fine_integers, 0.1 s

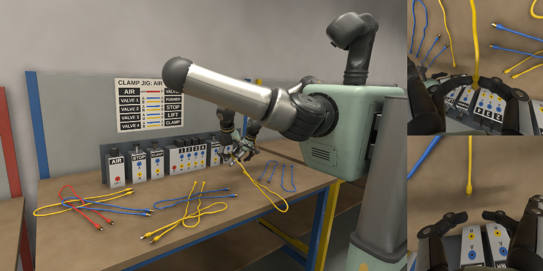R 593 -68 70, 26 4 -96, 3 100 5, 23, tips 0 -22 129, 23 99 132, 0 19 130, -23 103 129. L 462 129 175, 19 -36 -91, 21 92 -33, 6, tips 0 14 128, 23 -103 129, 0 -11 130, -23 -102 130. Base. Camera -314 812 527, 80 -54 -25, -55 -83 4
59322,-6765,7004,491,28778,708,2330,0,-2162,12917,2303,9912,13224,0,1937,13044,-2303,10283,12894,46160,12886,17528,2514,28615,-5188,649,0,1367,12768,2303,-10329,12853,0,-1053,12987,-2303,-10222,12952,0,0,0

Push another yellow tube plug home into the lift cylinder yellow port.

59056,-6871,6421,867,28774,647,2320,0,-2223,12869,2303,10358,12806,0,1891,13021,-2303,10230,12905,46165,12929,17534,2515,28619,-5194,0,0,-343,11552,2303,-10302,12879,0,1648,10885,-2303,-10424,12732,8,13,3
